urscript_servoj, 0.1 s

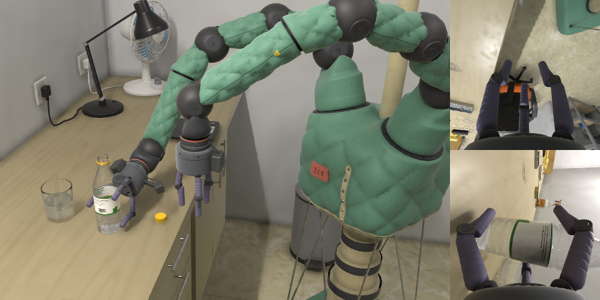R joints 27 55 32 58 103 51 -101, 734 -232 71, 80 55 -25, -11 53 84, 100. L joints -18 49 18 67 -24 54 133, 605 -19 163, 0 0 -100, -99 -15 0, 52. Torso joints 258. Camera 1110 799 773, -52 -73 -44, -82 57 2
servoj([0.4792, 0.9608, 0.5657, 1.0084, 1.8045, 0.8828, -1.7581]) # right
rq_move(4) # right
servoj([-0.3222, 0.8585, 0.3221, 1.1714, -0.4124, 0.9438, 2.3170]) # left
rq_move(125) # left
set_torso([0.258])

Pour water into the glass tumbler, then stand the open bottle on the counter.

rq_move(0) # right
